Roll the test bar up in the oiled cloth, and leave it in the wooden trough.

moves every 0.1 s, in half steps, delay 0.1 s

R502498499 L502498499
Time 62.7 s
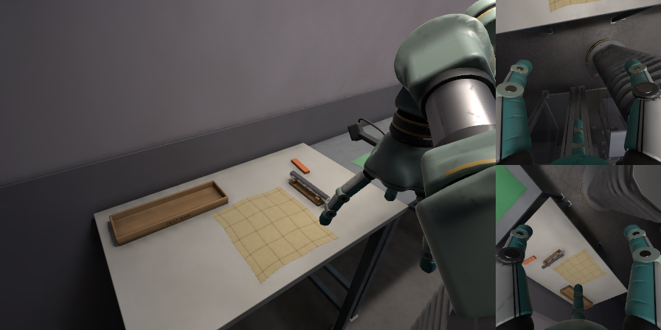C533 R613574398500600500443500418142t500418647i571541647m429541647e657538448 L551578329500600500557500582142t500582647i571459647m429459647e540539263

B502503498
B506510493
B512519485
B518529477
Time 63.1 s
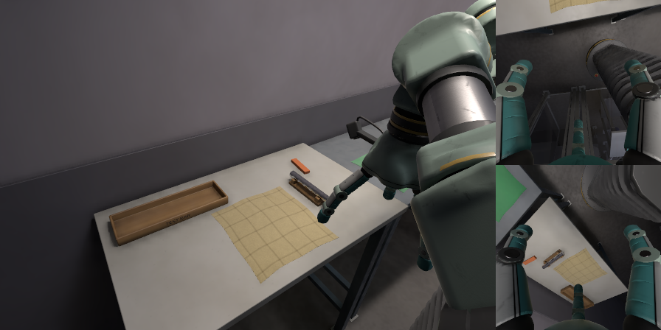C533 R613574398499600499442499419142t500418647i571541647m429541647e656538447 L550577330500600500558500581142t500582647i571459647m429459647e537539263

B525538471
R493498493 B530545466
L496500495 B534551461
B536555457
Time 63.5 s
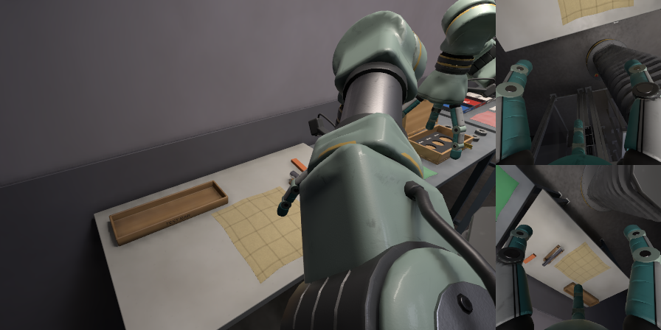C533 R601574395500600500435500424142t500418647i571541647m429541647e649538441 L532578332501600500565500576142t500582647i571459647m429459647e517539267

B537557456
B538557456
B537555457
B535552459
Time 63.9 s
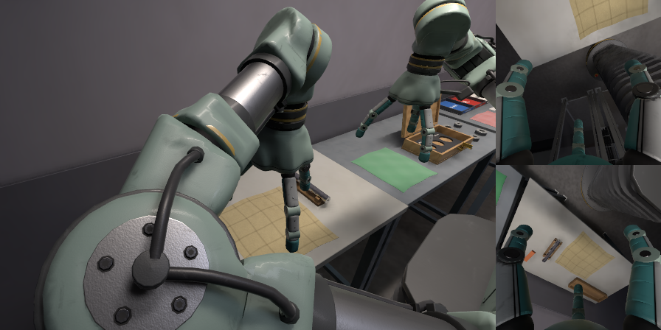C533 R585574392500600500426500433142t500418647i571541647m429541647e639538432 L509578339501600500574500567142t500582647i571459647m429459647e486539276

B531548463
B527542468
B522534474
B516525481
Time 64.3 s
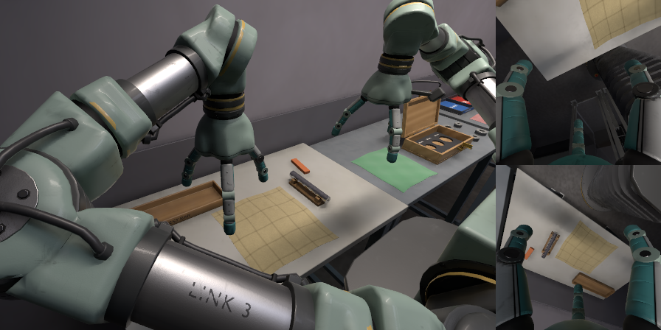C533 R569574392500600500419500442142t500418647i571541647m429541647e628538425 L488578347501600500581499558142t500582647i571459647m429459647e456539290

B510515488
hold
hold
hold
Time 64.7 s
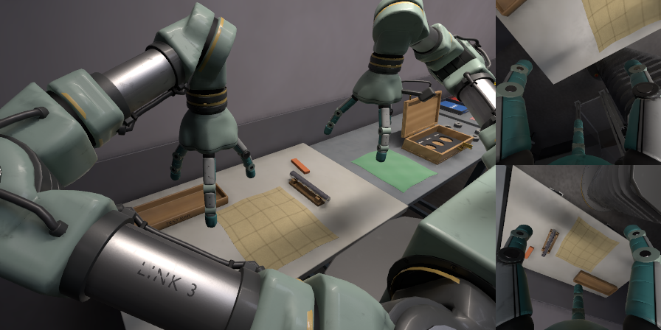C533 R567574392500600500417500444142t500418647i571541647m429541647e627538423 L485578350501600500583499556142t500582647i571459647m429459647e451538293

hold
hold
hold
hold
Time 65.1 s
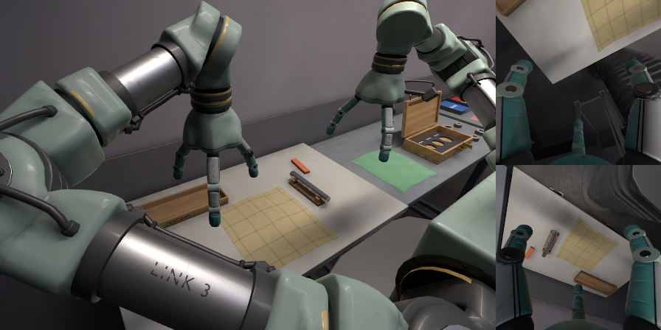C533 R568574392500600500417500444142t500418647i571541647m429541647e626538424 L485578350501600500582500557142t500582647i571459647m429459647e451539292

hold
hold
hold
hold
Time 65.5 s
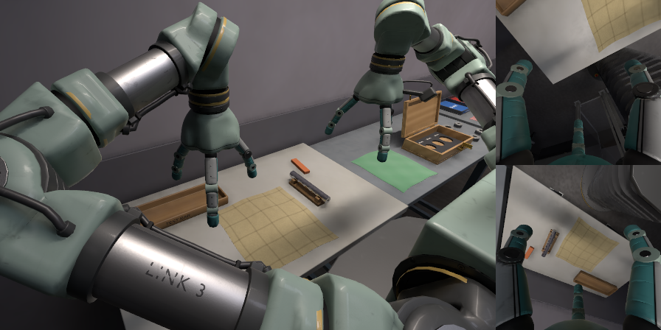C533 R568574392500600500417500444142t500418647i571541647m429541647e626538424 L485578350501600500583500556142t500582647i571459647m429459647e451539292

hold
hold
R502502499 L502502499
R503512498e500516500 L503512498e500516503
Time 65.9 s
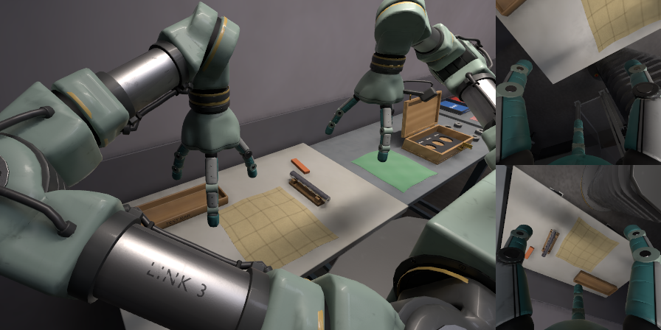C533 R568574392500600500417500444142t500418647i571541647m429541647e626538424 L485578350501600500583500556142t500582647i571459647m429459647e451539292

R503528498e500532500 L503528498e500532503
R503544498e498548501 L503544498e500548503
R502558499e498558501 L502556499e500558503
R502562499e500562503 L502562499e498560504
